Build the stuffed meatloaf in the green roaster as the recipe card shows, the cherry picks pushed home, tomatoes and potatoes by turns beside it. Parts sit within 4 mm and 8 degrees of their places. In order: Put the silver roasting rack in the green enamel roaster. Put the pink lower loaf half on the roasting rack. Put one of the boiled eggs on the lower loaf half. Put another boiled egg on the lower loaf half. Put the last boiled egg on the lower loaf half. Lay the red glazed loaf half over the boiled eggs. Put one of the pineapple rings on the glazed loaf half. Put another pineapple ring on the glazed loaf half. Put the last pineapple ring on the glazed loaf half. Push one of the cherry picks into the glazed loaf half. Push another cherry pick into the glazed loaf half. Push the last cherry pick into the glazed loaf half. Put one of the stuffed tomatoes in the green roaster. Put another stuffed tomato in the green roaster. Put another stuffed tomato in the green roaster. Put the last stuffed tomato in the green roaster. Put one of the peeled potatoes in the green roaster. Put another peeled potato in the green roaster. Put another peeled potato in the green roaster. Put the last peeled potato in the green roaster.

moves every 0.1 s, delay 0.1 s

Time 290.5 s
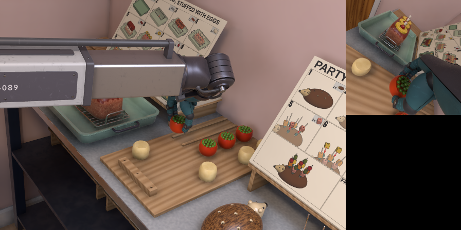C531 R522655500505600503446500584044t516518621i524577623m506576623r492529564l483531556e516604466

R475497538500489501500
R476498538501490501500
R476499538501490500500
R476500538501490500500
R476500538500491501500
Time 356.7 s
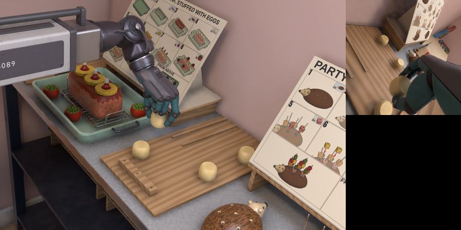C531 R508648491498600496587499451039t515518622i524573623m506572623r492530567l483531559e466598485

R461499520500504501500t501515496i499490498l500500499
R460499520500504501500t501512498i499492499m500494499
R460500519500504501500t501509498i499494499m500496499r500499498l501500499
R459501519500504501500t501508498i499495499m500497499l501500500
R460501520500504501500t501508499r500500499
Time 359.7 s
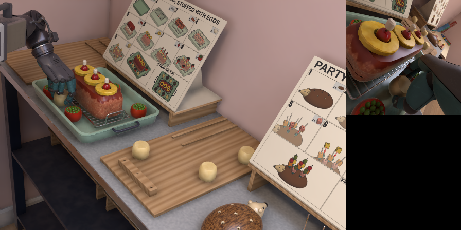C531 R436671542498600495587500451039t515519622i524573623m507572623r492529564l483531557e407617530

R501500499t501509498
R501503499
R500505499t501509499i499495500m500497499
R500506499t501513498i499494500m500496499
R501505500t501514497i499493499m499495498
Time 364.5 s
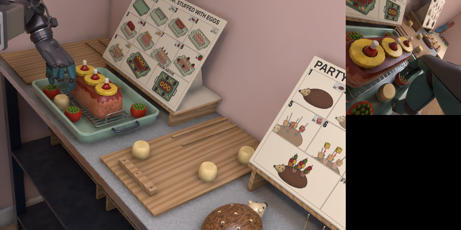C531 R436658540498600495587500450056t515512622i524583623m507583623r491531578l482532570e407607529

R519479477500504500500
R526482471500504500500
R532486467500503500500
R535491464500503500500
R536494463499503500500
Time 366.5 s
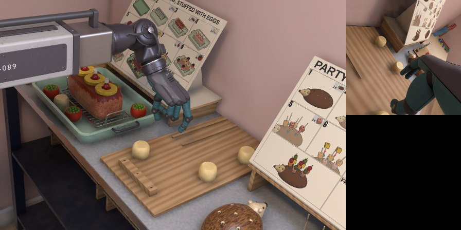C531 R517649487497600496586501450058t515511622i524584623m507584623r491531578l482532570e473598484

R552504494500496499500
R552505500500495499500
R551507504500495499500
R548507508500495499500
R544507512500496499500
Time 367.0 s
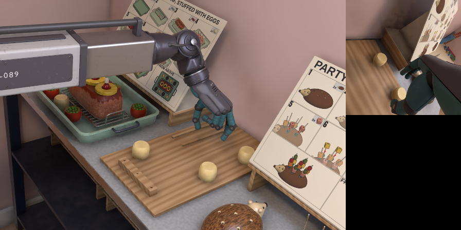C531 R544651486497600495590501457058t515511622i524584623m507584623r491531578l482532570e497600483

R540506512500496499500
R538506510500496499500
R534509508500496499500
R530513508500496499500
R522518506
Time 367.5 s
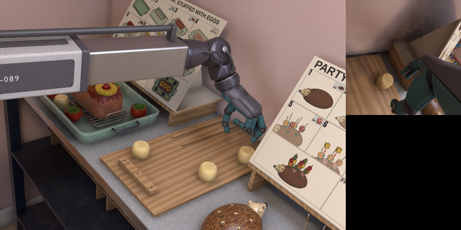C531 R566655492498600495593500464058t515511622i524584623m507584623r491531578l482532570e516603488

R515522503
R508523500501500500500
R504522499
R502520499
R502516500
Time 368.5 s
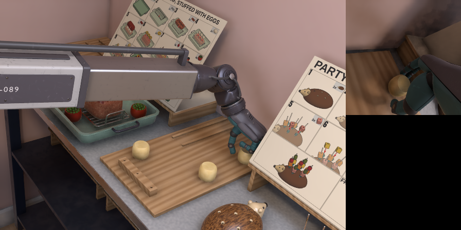C531 R572673493498600495594500465058t515511622i524584623m507584623r491531578l482532570e524619490

hold
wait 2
Rt500503500i500496500m500496500
Rt500507500i500492500m500493500
Rt500510500
Rt500508500i500495500m500494500
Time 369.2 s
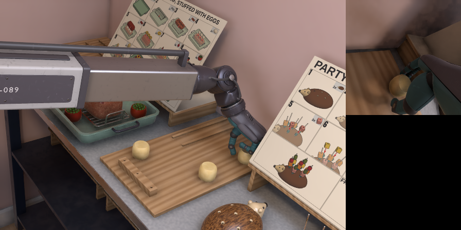C531 R572673493498600495594500465055t515512622i524582623m507582623r491531578l482532570e524619490

Rt500499500i500499500m500499500
Rt501500499i499497500m500497499r500500498l501500500
Rt501507498i499493499m500495498r500499496l501499497
Rt502516496i499489498m499489497l502499496
Ri499490499m499491498r500499496l502499496
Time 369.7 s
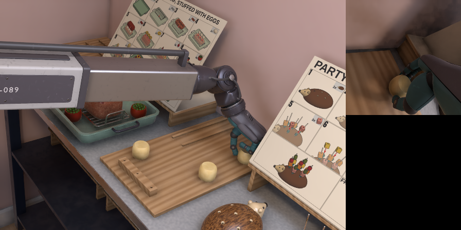C531 R572673493498600495594500465041t515519621i523575623m507574622r491531577l482532569e524619490

Rt501516497i499489499m500492499r500499496l502500496
Rt501516496r500499496l501499496
Rr500499496l501499496
Ri499491499r500499496l500499496
Rt501514497m500494498r500499496
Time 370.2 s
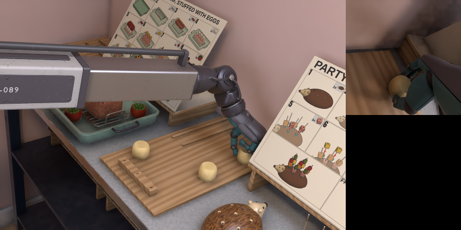C531 R572673493498600495594500465039t515519621i524573623m506572623r492529572l484530562e524619490

Rt501513497i499492499r500499496
R500500500t501512498m500495499r500499496l500501499
Rt500511498i500493499r500500496l501501499
Rt500510498l500501499
Rm500496499r500500497l500501499
Rt501509498i499494499r500500497
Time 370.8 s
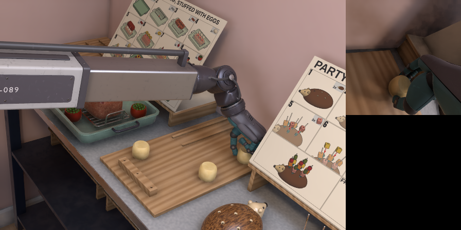C531 R572673493498600495594500465039t514519622i524573623m507572623r492528566l483531557e524619490

Rt501510498
R500499500
R500497500t502513497i499493499m499495498
R500495500t502515497i499492499m499494498
R501494500
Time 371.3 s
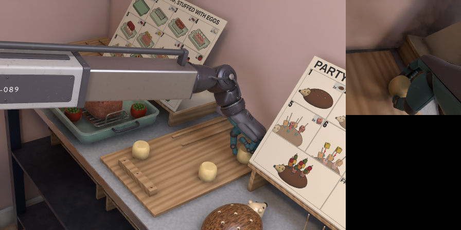C531 R572672494498600495594500465039t515519621i524573623m506572622r492528564l483531556e524619490

R501493500t502516497i499491499
R500492499
R500491499
R500492499t501514497
R501495500t501512498i499492499m500495499
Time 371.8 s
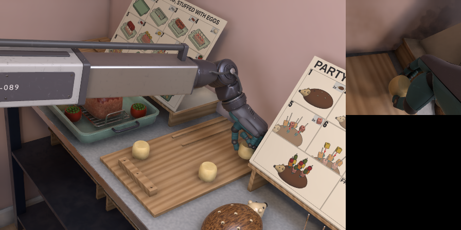C531 R572668493498600495594500465039t515519622i524573623m506572622r492528564l483531556e524616490

Rt501511498i499493499
Rt501510498m500496499
Ri499494499
R500498500t501510498
R497493500t501511498
R494486500t501512497i500493499
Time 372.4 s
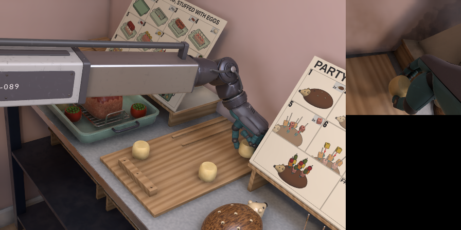C531 R572667494498600495594500465039t515519622i523574623m506572623r492528564l483531556e524614490

R489478499t501514497i499492499m500495498
R484473497t501516497i499490499m500492498
R474476495500503500500
R465482494500506500500t501516496
R459488493499507500500t501514497m500493499
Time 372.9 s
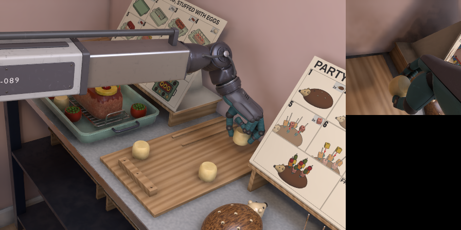C531 R564656492499600496593500464039t515519622i524573623m506571622r492528564l483531556e516605488

R456492492499507501500t501512498i499492499m500495499
R455495492500508501500t501509498i499493499m500496499
R454496493500508501500t500507499i500495499m500497499r500501499l501500501
R454496496500507501500t500506499m500498499l501500503
R455496500500507501500t500506499r499501501l501500504
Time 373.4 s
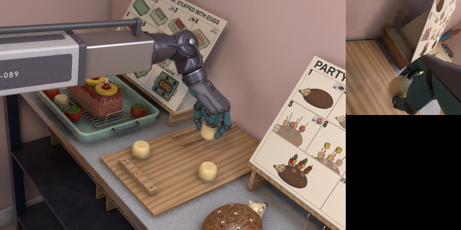C531 R540652488498600496588500452039t515518622i524573623m506571623r492529564l483531556e495601486

R455497503500508501500t501511498m500497499
R455498506499509501500t502515497i499493499m500494498r500500499l500500501
R455499508499510501500t502516497i499492499r500500497
R455500511500510501500i499491499m500493498l500500499
R456501513500510501500l501500499
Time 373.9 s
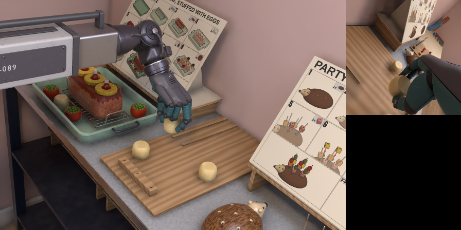C531 R518650488498600496580499441039t514518622i524573623m506571622r492529566l483531558e474600488

R457502515500510501500t502514497m500494498
R458502517500509501500t502512498i499492499m500495499r500500498
R458503518500509501500t501511498i499493499
R458502517500509501500t501510498m500496499
R458502517500510502500t501509498i499494499
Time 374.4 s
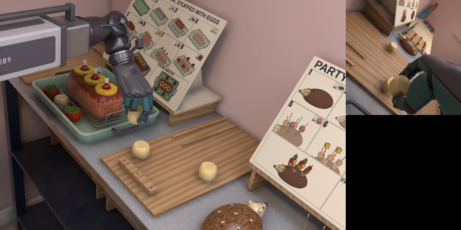C531 R494651495498600497569499427039t515518622i524573623m506571623r492529564l483531557e456600496

R459502518500510502500m500497499
R460504520500510501500
R463505520500510501500t501513498m500496499
R466507519500509501500t502515497i499492499m500495498
R471512517500509501500m500494498
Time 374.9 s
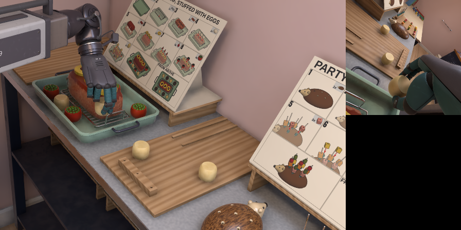C531 R470653505497600497553500415039t515518622i524573623m507571623r492529564l483531557e441601506

R477517515500508501500
R486522511500505502500t501513498
R493524507
R498523504
R500520502t501512498m500495499
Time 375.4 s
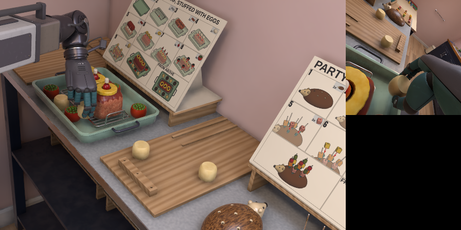C531 R458662511495600497544499410039t515518622i524573623m507571622r492529564l483531557e435609513

R501516500t501511498i499493499m500496499
R501512499t501510498
R501509499i499494499
R501506500m500497499
R501503500t501510498
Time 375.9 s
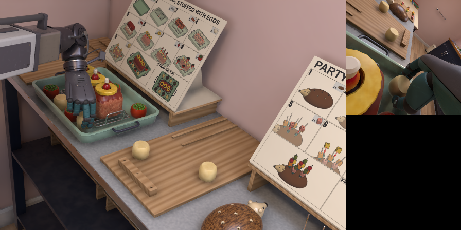C531 R458670512495600497544500410039t515518622i524573623m507571622r492529564l483531557e435616514

Rt501512497m500496499
Rt502513497i499492499m500495499
Rt502514497m500494499
R501500500t502515497i498491499
hold
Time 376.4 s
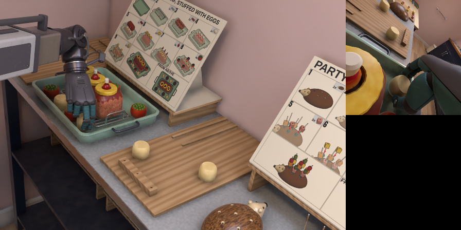C531 R458671512495600498544500410039t515519622i524573623m507572623r492529564l483531557e435616514

R501501500t501512498i499492499
R501504500t501511498m500495498
R501506501t501510498i499493499m500496499
R501506501t500509498i499494499m500497499
R501505500
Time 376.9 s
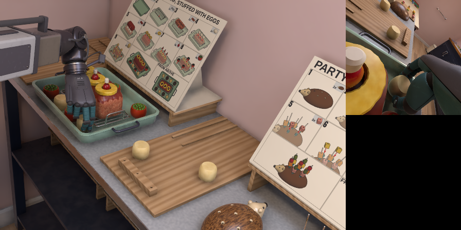C531 R458673512495600497544500410039t515518622i524573623m507571623r492529564l483531557e435618514

R502504499
R502503499t501513498i499493499m499495499
R501502499t502515497i499492499
R501502499m500494498
R501501500t501513497
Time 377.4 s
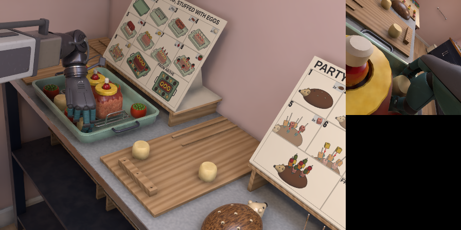C531 R458675512495600497544500410039t515518622i524573623m506571623r492529564l483531557e435620514

Rt501512498m500495498
Ri499493499m500495499
Rt501511498
Rt500506499i500496499m500498499r500500499
Rt500501500i501500500m500500499r500499500
Rt500499500i500501500m500501500r499500500
Rr500501500
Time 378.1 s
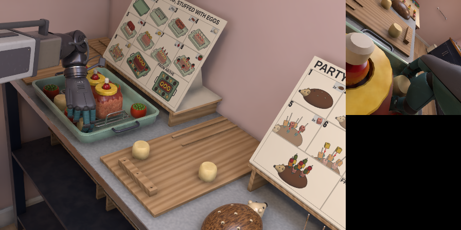C531 R458675512495600498544500410040t515518622i524573623m507572622r492529564l483531557e435620514

Rt500499500i499501500m500501500
Rt500499500m500501500r500500499
Rt500495500i500505500m500505500r500499500l500500501
Rt500497500i500505500m500507500r499500503l499500502
Rt500499500l499500509
Rr499502509l500500506
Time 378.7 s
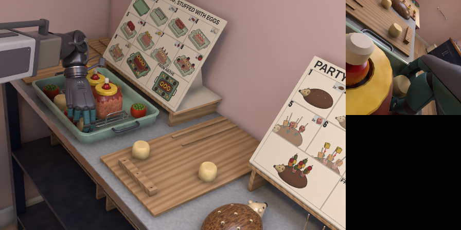C531 R458675512495600498544500410050t515513622i524579623m507577623r492529566l483531558e435620514

Rt500501500l500501508
Rt500501500r500501507
Rr500501503l500502504
Rr500501503l500501502
Rl500501502
R501499500l500500502
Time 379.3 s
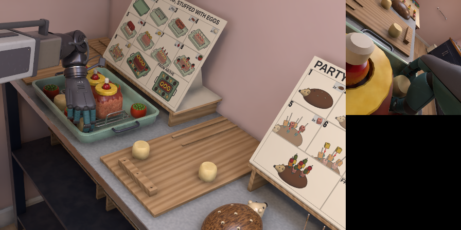C531 R458675512495600498544500410051t515515622i523580623m507580623r492531577l482532568e435620514

R501497500l500500502
R501494500
R500491500
R500489501
R501487500
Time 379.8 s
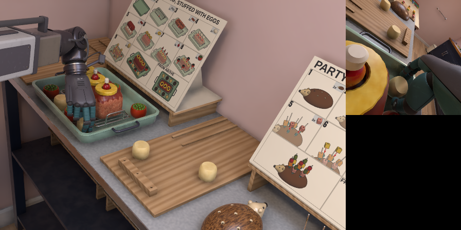C531 R458672512495600498544500410050t515515622i523580623m507580623r492532578l482532570e434618515

R501484500
R501481500
R501481500
R501481500
R501486500
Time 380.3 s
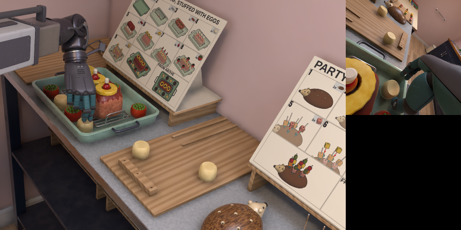C531 R457663513495600498544500410051t515515622i523580623m507580623r492532578l482532570e434610515

hold
R501499499
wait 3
R502500500
hold
hold
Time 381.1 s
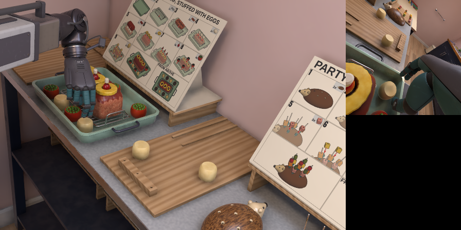C531 R457660513495600498544500410050t515515622i523580623m507580623r492532578l482532570e434607515

hold
R509495495500499500500t500496500i500504500m500504500
R517490490500497500500
R523486486500494500500t500497500
R528485484500492500500
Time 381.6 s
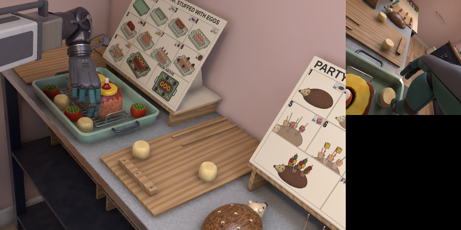C531 R461658511495600497546500411056t515512622i524583623m507583623r492532578l482532570e437606513

R532485483500489499500
R534487484500486499500
R534491487500484499500
R533495489500482499500
R532497490500482499500
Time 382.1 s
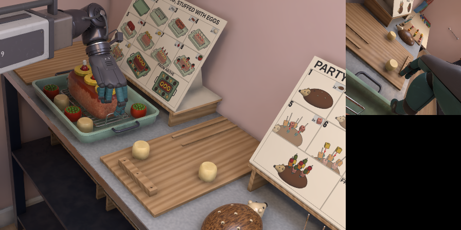C531 R479651503496600496566500425058t515511622i523584623m507584623r492532578l482532570e445600503

R533497491500482499500
R534498491500481499500
R534499491500481499500
R533499490500482499500
R533499490500482498500
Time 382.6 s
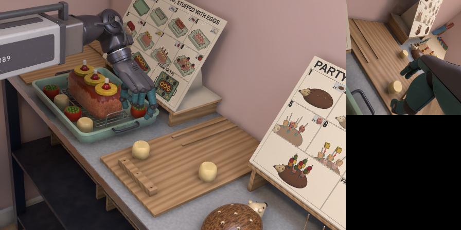C531 R496650499497600495588500452058t515511622i523584623m507584623r492532578l482532570e454599494

R531499489500481498500
R528499488500481499500
R526500488500482499500
R524500489501482499500
R522500489501482499500
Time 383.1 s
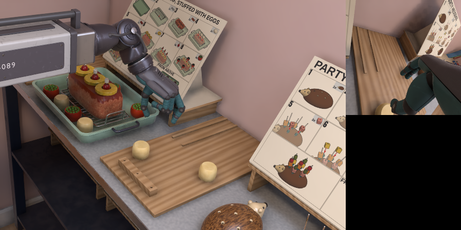C531 R512649494500600494599499484058t515511622i523584623m507584623r492532578l482532570e464599482

R520501489501482499500
R518501490500482499500
R517501490500482499500
R517502489501482499500
R517502489501481499500
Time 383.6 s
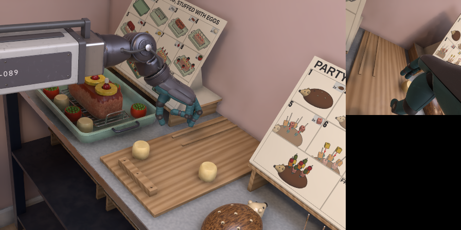C531 R522649489503600495598498517058t515511622i523584623m507584623r492532578l482532570e472599470

R516502489501482499500
R516502489501482499500
R516501489501482499500
R515500489500482499500
R514500490500482499500
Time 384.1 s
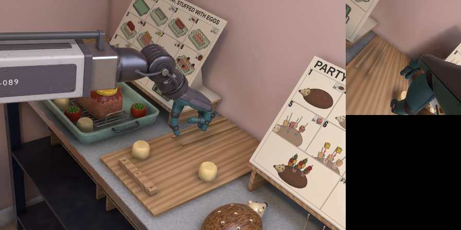C531 R530650483506600498587496549058t515511622i523584623m507584623r492532578l482532570e481600458

R513501490500482499500
R512501490501482499500
R512501490501482500500
R514503489501483500500
R515505487501485500500
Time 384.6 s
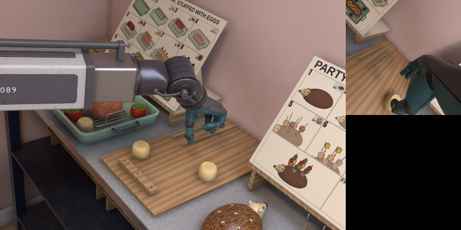C531 R537650478508600501566494575058t515511622i523584623m507584623r492532578l482532570e492601448

R513506487500486500500
R510506489500486500500
R508508491501487499500
R506512492501489500500
R505518495500493500500
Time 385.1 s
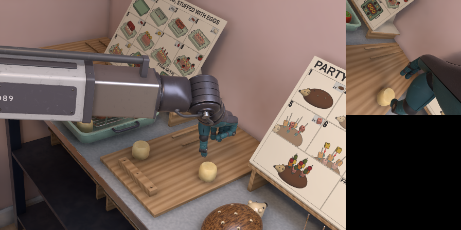C531 R543654473508600504545493589058t515511622i523584623m507584623r492532578l482532570e504604440

R505522496
R503522498
R501521500
R501519500
R501517500
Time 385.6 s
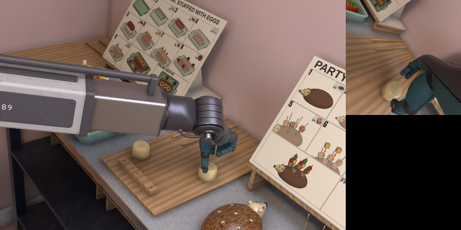C531 R544665471508600504541493591058t515511622i523584623m507584623r492532578l482532570e508613438

R501514500
R500511500
R500508500
R500506500
hold
